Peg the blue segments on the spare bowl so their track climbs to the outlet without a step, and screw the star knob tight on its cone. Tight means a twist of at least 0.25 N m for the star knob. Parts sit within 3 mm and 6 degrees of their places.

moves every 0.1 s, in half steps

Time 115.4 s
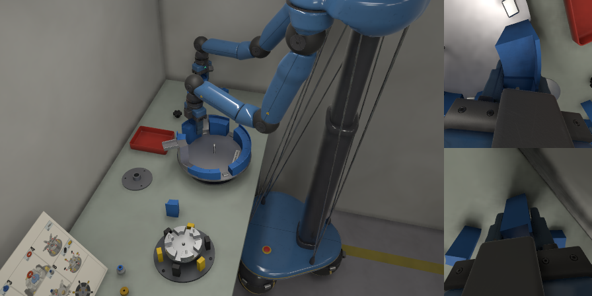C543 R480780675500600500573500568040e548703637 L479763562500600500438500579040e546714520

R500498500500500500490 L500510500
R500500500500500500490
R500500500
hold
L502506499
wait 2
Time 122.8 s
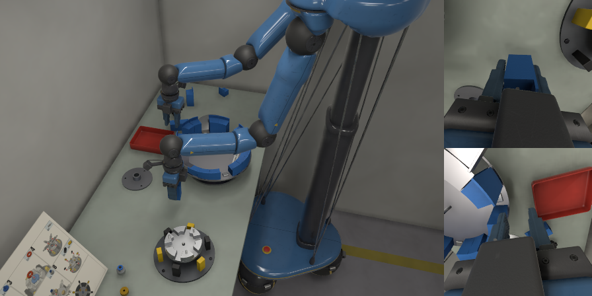C543 R456743549499600500404499527041e529687584 L466764478499600499476499403039e543714502

R505470555499518498500 L545438574499564498500
R507492573502532499500 L547460579499572498500
R509506579502542499500 L546474577500576500500
R508514577500550500500 L545480574501580502500
R507516573500554500500 L541484569501582504500
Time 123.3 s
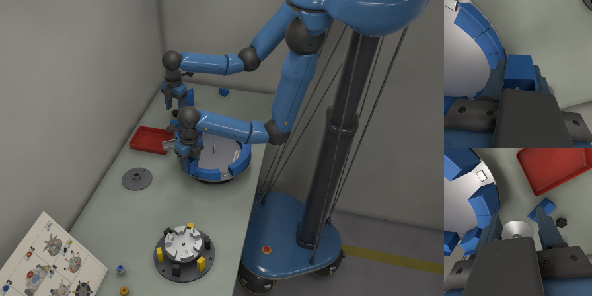C543 R458741568499600500417500556056e533695594 L478753499498600499420498440039e556716508

R508518569500556500500 L538486565499582504500
R507518565500558500500 L538488563497582503500
R505518561500560500500 L538488563497582503500
R507516559500560500500 L535486562499582504500
R507516559499560498500 L534486560499580504500
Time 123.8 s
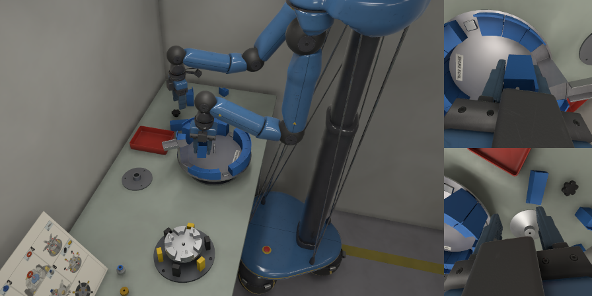C543 R460745586500600500460500592056e538700602 L489749516493600500401493514039e568717508

R506516557502560499500 L536486560497580503500
R505516555502560499500 L536486560497582505500
R507516554500560500500 L535488562497582505500
R505514555500560500500 L535488562497580505500
R505516555500560500500 L538486563498580507500
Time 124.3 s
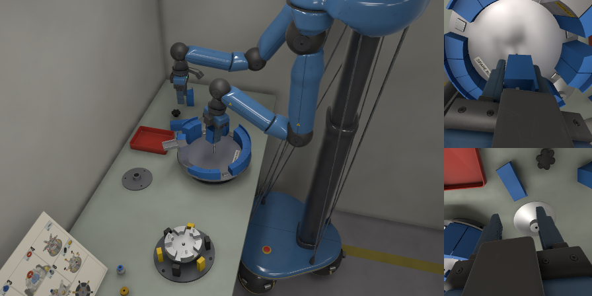C543 R462750601500600500518500598056e540702609 L499746533490599504440491580039e574716505

R506516557500560500500 L538484565498580507500
R506516557500560500500 L539484567498580507500
R506516557500558500500 L540484571497578505500
R507516559500558500500 L546484575497576503500
R507516561502560499500 L548484581497574503500
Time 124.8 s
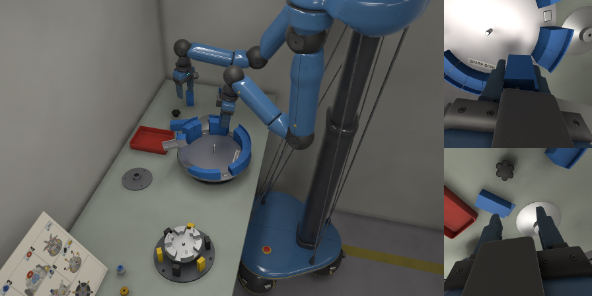C543 R463755617500600499568500573056e543704615 L510741552488599509512492599039e574716502

R507518565502558499500 L551490586499568503500
R507518567500556500500 L554500588498560501500
R509520571501554502500 L546528571492540494500
R507520573501550502500 L535562548486520488500
R507518567500540500500 L518586523485508486500
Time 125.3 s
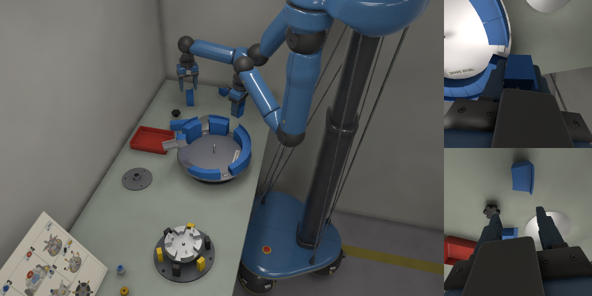C543 R466760636500600500596500528056e544704622 L523747572495600506555498583039e567717506

R504516558500530500500 L506596504488500489500
R504512543502520499500 L501578497
R504506526502510499500 L499548496
R504502511 L499522498500500500500
hold
